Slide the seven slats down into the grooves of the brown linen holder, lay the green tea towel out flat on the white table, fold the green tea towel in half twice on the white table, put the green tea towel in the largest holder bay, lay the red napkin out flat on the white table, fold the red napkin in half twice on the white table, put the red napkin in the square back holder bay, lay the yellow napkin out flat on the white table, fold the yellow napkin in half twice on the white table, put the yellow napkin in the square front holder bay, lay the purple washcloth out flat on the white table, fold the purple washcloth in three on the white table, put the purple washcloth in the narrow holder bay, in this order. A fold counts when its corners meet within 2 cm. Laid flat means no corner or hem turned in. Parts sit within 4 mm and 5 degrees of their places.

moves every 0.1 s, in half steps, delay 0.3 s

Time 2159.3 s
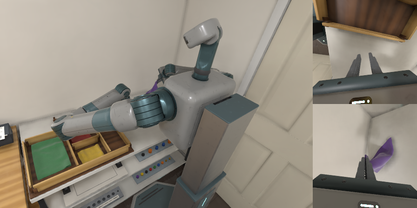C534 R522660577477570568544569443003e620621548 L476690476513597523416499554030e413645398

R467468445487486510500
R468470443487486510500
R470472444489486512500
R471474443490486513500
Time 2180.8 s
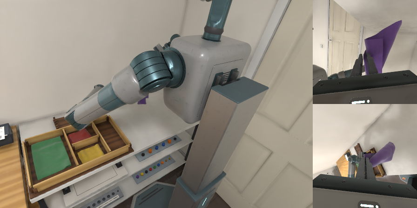C534 R494612518432573488573567490003e619581549 L493653499596515523474527593016e430628400

L502498494
L505498494500500500497
L505498494
L505496494
L503496492
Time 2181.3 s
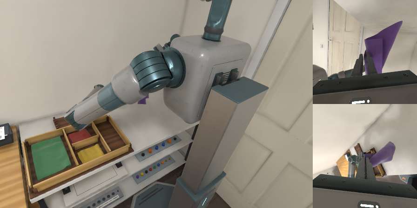C534 R494612518432573488573567490003e619581549 L493653499596515523474527593013e430628400

L503496492502498501497
L505498494
L506498495500500500505
L506498495500500500500
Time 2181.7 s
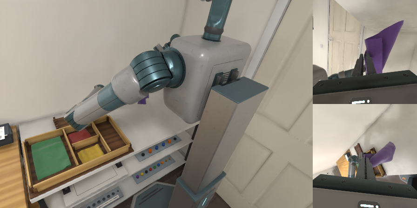C534 R494612518432573488573567490003e619581549 L493653498596515523474527593010e430628399

L508500496
L508500496
L507498498
L507498498
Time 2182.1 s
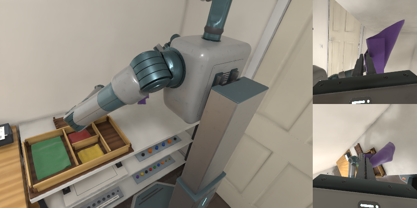C534 R494612518432573488573567490003e619581549 L494653498596515523473527593010e430629398

L507498498
hold
L505498496
hold
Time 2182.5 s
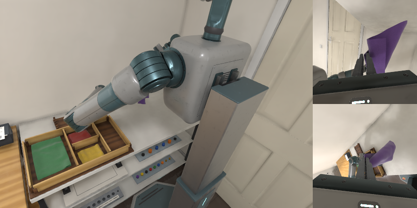C534 R494612518432573488573567490003e619581549 L495653498596515524473527592010e430629398

hold
hold
hold
hold
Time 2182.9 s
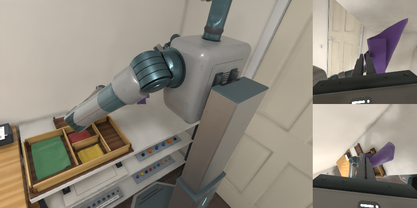C534 R494612518432573488573567490003e619581549 L496653498596515524473527592010e430629397

hold
hold
hold
hold
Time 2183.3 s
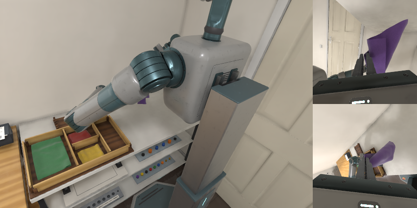C534 R494612518432573488573567490003e619581549 L496653498596515524473527592010e430629397

hold
hold
hold
hold
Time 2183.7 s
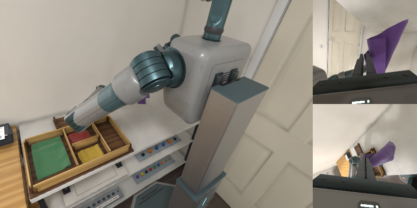C534 R494612518432573488573567490003e619581549 L496653498596515524473527592010e430629397

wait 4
L501498498500494500500
L502498497500488500500
L502498497500480500500
L502498497501474498500
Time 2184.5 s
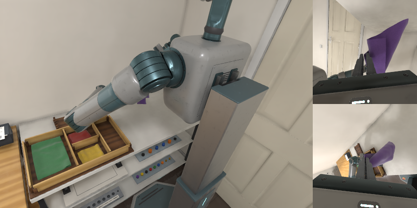C534 R494612518432573488573567490003e619581549 L496653498596515524473527592010e430629397

L501498498501470498500e499510439
L501498498500466500500
L501498498500466500500
L502498497500466500500
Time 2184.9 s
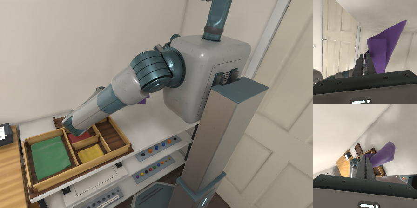C534 R494612519432572488573567490003e619581549 L496653498594515531466527590010e430631391

L501498498501466498500
L501498498501466498500
L501498498501468498500
L500496497500470500500
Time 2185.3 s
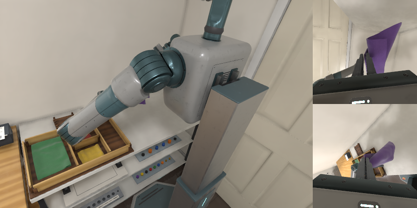C534 R494612518432572488573567490003e620581549 L497653498585515550448527581010e430632380

L501496498500476500500
L504496501500482500500
L507498500
L508498503e499502504
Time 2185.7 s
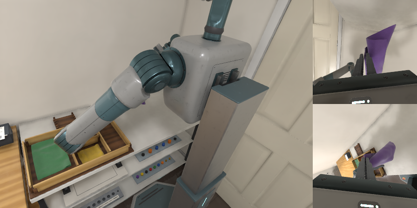C534 R494612518432572488573567490003e619581549 L497653498575515565434527570010e432634371

L509500504e500502510
L508498506e500502513
L509500504e504504511
L510500503e503504510
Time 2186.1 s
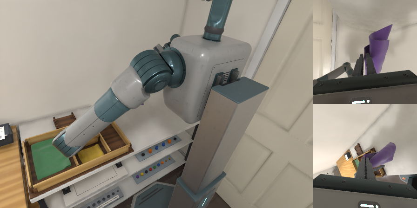C534 R494612518432573488573567490003e619581549 L497653498569515571428527564010e432634368

L509500502e503502510
Le501502508
L503498500
hold
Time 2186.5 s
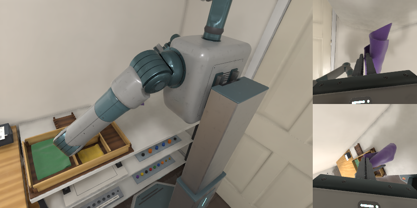C534 R493612518432573488573567490003e619581549 L499653500569515571428527564010e432634369

hold
hold
hold
L501498498
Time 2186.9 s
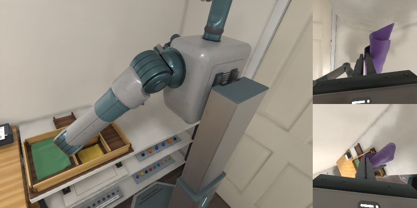C534 R494612518432573488573567490003e619581549 L499653500569515571429527564010e432634370

hold
hold
hold
hold
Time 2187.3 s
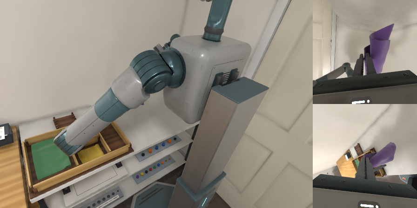C534 R494612518432573488573567490003e619581549 L499653500569515571429527564010e432634370

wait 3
L501498498
L503500500
L505500504502500501500
L506502505
L506500505
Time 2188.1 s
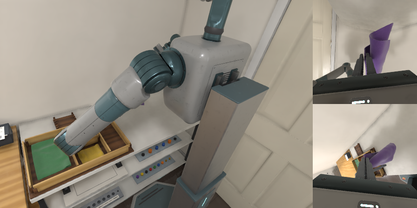C534 R494612518432573488573567490003e619581549 L499653500569515571428527564010e432634370

L505500504
hold
L501500498500500500497
L501498498
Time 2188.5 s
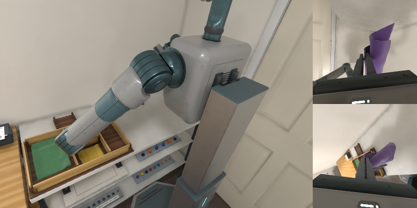C534 R494612518432573488573567490003e619581549 L500654501569515571428526565010e433635371

hold
hold
L501498498500500500495
hold
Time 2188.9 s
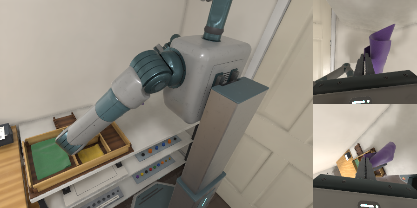C534 R494612518432573488573567490003e619581549 L500654501569515571428526565005e433635371

hold
hold
hold
hold
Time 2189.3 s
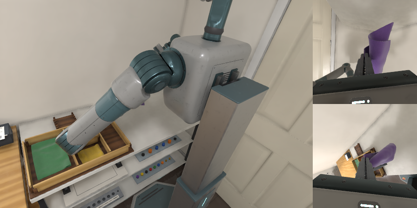C534 R494612518432573488573567490003e619581549 L500654501569515571428527565003e433635372

hold
hold
hold
hold
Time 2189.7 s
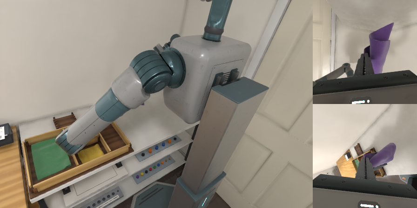C534 R494612518432573488573567490003e619581549 L500654501569515571428527565003e433635372

hold
hold
R503498500501502498500 L497498498500500503500
R506500505501506496500 L492498497498502506500
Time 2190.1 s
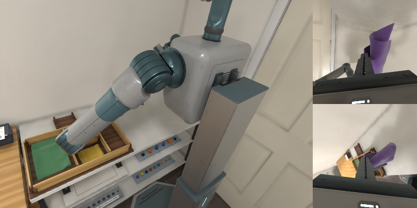C534 R494612518432573488573567490003e619581549 L500654501569515571428527565003e433635372

R510502513500510490500 L487498497494504511500
R514504518498514486500 L481496498491506516500
R517506523499518482500 L477496497490506520500e441438531
R519508525499520482500 L474496498489508522500
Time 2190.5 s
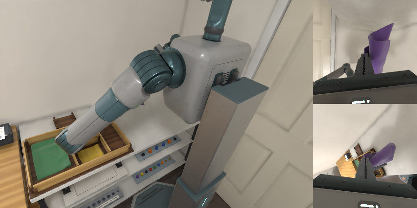C534 R494612519432573489574567490003e619581549 L500654501569515571428526565003e432634372

R522508524499522479500 L472496497487508523500
R522510524499522479500 L472496497487508523500
R523512523499522479500 L473496499487508523500
R520516523499520479500 L474494501487508523500
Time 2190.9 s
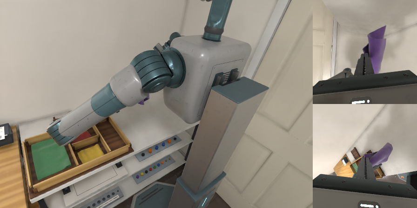C534 R496614523439579494578560482003e617579550 L496654501569526567428522566003e423626376

R520518523499522479500 L476494502486508525500
R520520523499522479500 L475492503488508526500
R521520521497522480500 L475492503489508524500
R520520520497522480500 L475492503487508523500
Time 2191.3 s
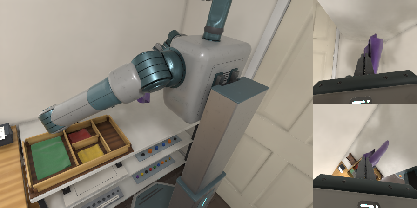C534 R500616527448585501582550471003e614576551 L492653501568540561428518567003e416616381

R520522520497522480500 L476492502487506523500
R518524519499520479500 L476492505487506523500
R517528518500520480500 L478494506489506522500
R516530515499520482500 L480492507489508522500
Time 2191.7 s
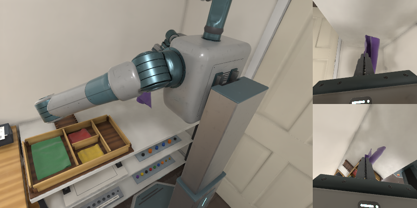C534 R502619531457590505583541462003e610575552 L488653502565552556429514569003e411608387

R516532515499520482500 L480492507489508522500
R516534515499520482500e473500502 L481492508489508522500
R515534514499518482500 L481494508489506522500
R515532514499520482500 L481494508489506522500
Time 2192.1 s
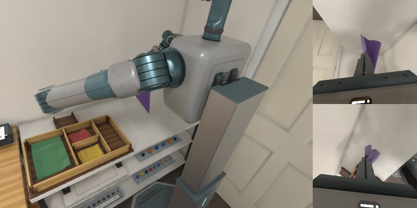C534 R506625535470595509581530450003e606575552 L483652503559565548430510571003e409602393

R514532511498518483500 L481494508489506522500
R513532510498518483500 L483494509490506520500
R511534508498518483500 L486494509490506520500
R510536507499518484500 L486492512491506518500
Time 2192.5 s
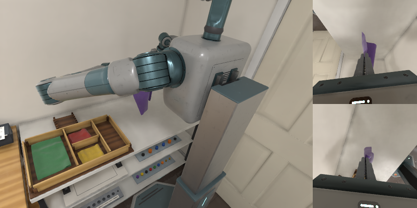C534 R508630538480597511578522442003e602576552 L480651505553573542432507573003e408596400

R508536506499518484500 L490494513491506518500
R508534506499516484500 L489494512491506518500e507468550
R508534506499516484500 L490494513491506518500
R508534506499516484500 L489492512491506518500
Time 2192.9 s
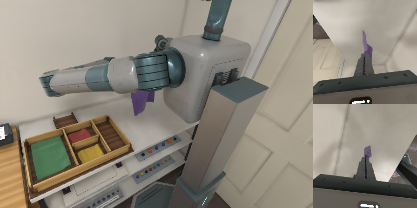C534 R510637540492599511573513433003e597578552 L477650507545582535434504575003e408591407

R508534506498516486500 L489492512492506517500
R508532503500516487500 L490492510492506517500
R506526502500512490500 L491494508493504512500
R504516501500508493500 L495496506494504511500
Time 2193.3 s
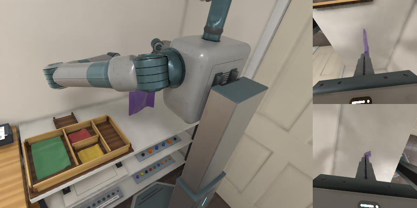C534 R511643541502599511567506426003e592580551 L475650509537588529437502577003e409586415

R503508500
R501502498500502497500
hold
hold
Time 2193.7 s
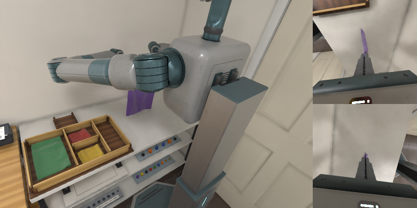C534 R512648542509599510562502421003e589582551 L473649511531592524439500579003e411583421

hold
hold
hold
hold
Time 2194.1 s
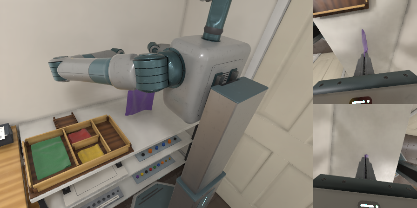C534 R512649542511599509561501421003e588583550 L473649511530593523439500579003e411582422

hold
hold
hold
hold
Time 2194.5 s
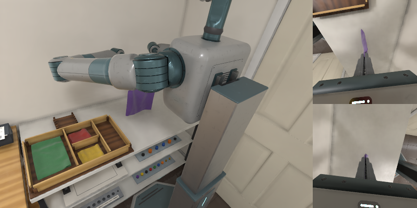C534 R512649543511599509561501421003e588583550 L473649512530593523439500579003e411582422

hold
hold
hold
R499498502 L499500502
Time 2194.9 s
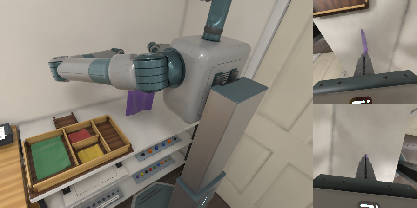C534 R512649543511599509561501421003e588583550 L473649512530593523439500579003e411582422

R494500508 L494504508
R487500517 L487510517
R481502525 L479514524
R477504530 L475518529
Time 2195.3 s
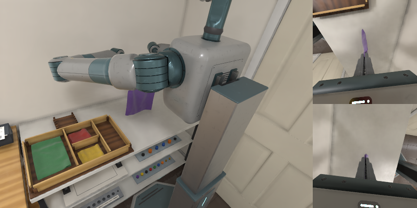C534 R512649543511599509561501421003e588583550 L473649512530593523439500579003e411582422

R477506530 L474520531502500501500
R481510525 L481522525503500502500
R488514516502502501500 L486522515
R499518502503502502500 L497524500505498504500
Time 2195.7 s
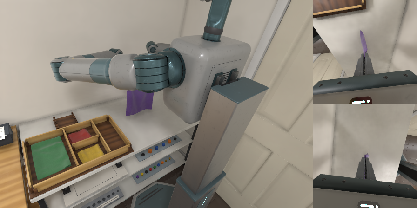C534 R509649547511599509561500421003e586582550 L470651515530593523439500579003e412583423

R507522490505500504500 L506526489505498504500
R515526481506500505500 L513526480506500505500
R518528476506500505500 L518526476506500505500
R523530470506500505500 L522526471506500505500
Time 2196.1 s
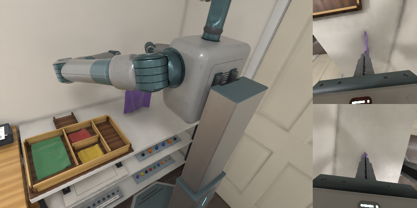C534 R506652550511599510561501420003e584583550 L467655519529593524439499579003e414585425

R523528467508500506500 L524526468508500506500e496516482
R524528465508500506500 L525526467510500507500e496516479
R525528464510500507500 L525526464510500507500
R526528462510500507500 L525528464511500506500
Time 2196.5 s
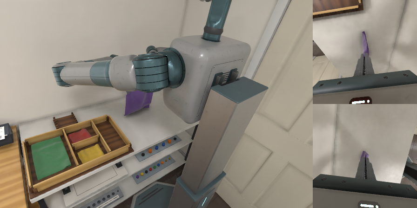C534 R509657547508599513561506421003e588586549 L469660516526593527439494579003e413589422

R528530463510500507500 L525528464511502506500
R528532463510500507500 L527530465511502508500
R526534462510500507500e524522491 L527532465511500508500
R528536461511500508500e523524490 L527534465511500508500
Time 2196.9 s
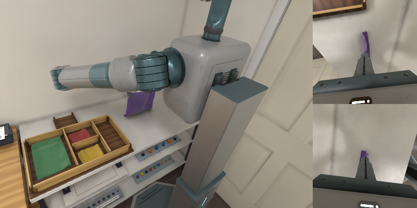C534 R512661542504598518561512421003e593590548 L473664511523592531439488578003e413592417

R528538461511500508500 L528534463511500508500
R530538460511500508500 L528534463511500508500
R529538462511500508500 L525534464511500508500
R529538462511500508500 L525536464511500508500
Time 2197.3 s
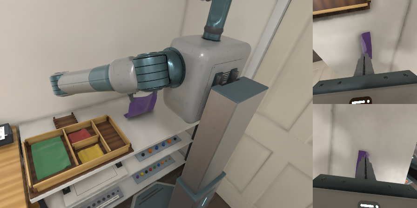C534 R517668535499597524560520422003e597594547 L478671505518591538440480578003e413597413

R528538461511500508500 L527536465511500508500
R526536462511500508500 L528536463511500508500
R528536461511500508500 L527536465511500508500
R525536464511500508500 L525534464512500507500
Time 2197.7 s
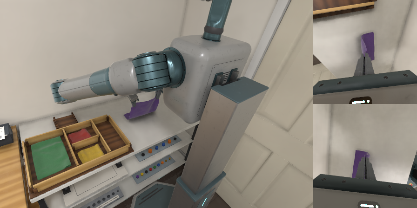C534 R522673530495595530559527424003e602600544 L482676500515589542441473576003e415604409

R527536465511500508500 L524534465512500507500
R525536467511500508500 L523534467511498508500
R525536467511500508500 L523534467511500508500
R525536467511500508500 L524534468511500508500
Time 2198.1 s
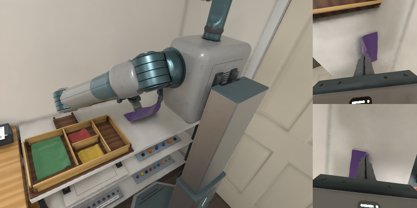C534 R527681523490593536557535426003e605606541 L487683493510587548443465574003e418612404

R525536467511500508500 L523534467511500508500e521538473
R524536465511500508500 L524534468511500508500
R524534465511500508500 L523532470511500508500
R523532467510500507500e511528476 L523532470510500507500
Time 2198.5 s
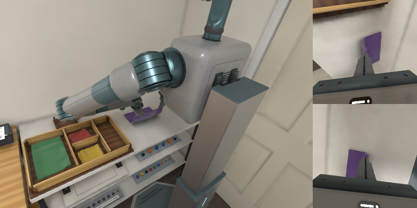C534 R530686519486590541556541428003e609612537 L490688489506584553444459572003e422619398

R523532470510500507500e510526477 L522530471510500507500
R521530473508500506500 L521528473511500506500
R519530472508500506500 L518528473510500507500
R518528473508500506500 L518528473508500506500
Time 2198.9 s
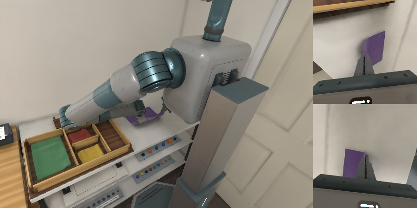C534 R535693513482586547553549431003e612618532 L494695483502581558447451569003e426626394

R518528473508500506500 L518526476508500506500
R518528473508500506500 L518526476508500506500
R518526473508500506500 L518526476508500506500
R517526475508500506500 L518524476508500506500
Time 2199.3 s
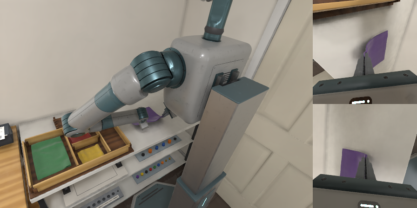C534 R538699508479583551551554433003e614623528 L497700479499578563449446567003e430631389

R517526478506500505500 L518524476508500506500
R518524476506500505500 L515522477508500503500
R517522478506498505500 L514520478508500503500
R516520479506500505500 L513518480505500504500
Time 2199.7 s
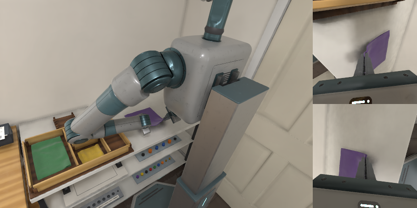C534 R541703505476581554550558435003e616627524 L500704476497576565450442565003e434636384

R515518481505500504500 L513516483505500504500
R513516480505500504500 L513514483505500504500
R511514483505500504500e497512488 L512512484505500504500
R508512486 L510510487505500504500
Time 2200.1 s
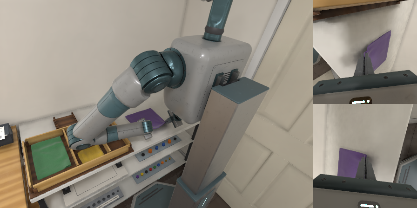C534 R544707501474578557548562438003e617630520 L503708472495573569452438562003e437639380

R507508490503500502500 L507508490e507504498
R505504494
hold
hold
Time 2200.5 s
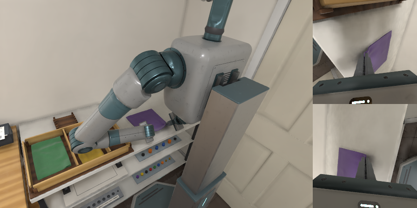C534 R546710498472576559547564439003e618633518 L505711469494571570453436561003e440641378

L500498497
hold
hold
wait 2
R500496500500500500515 L500496500500500500514
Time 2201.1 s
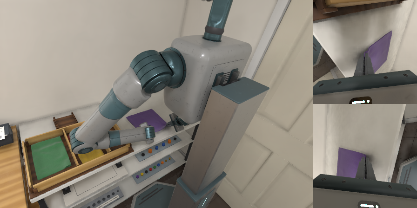C534 R546711498472575560546565440003e618633517 L505711469493571571453435560003e440641378

R499494502500500500506 L499494502500500500506
R498494503500500500509 L498494503500500500509
R496494505 L496494502
R495492504500500500510 L496492502500500500505
R497492500 L497492500
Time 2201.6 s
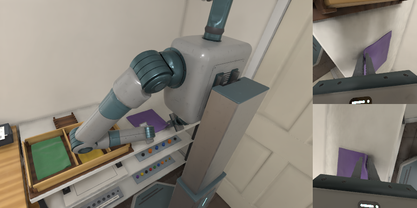C534 R546711498472575559546565440008e618633517 L505711469493571570453435560008e440641378

R501492498 L498492496
R508492493 L501492488
R511490488 L505492481
R513492483 L509492474
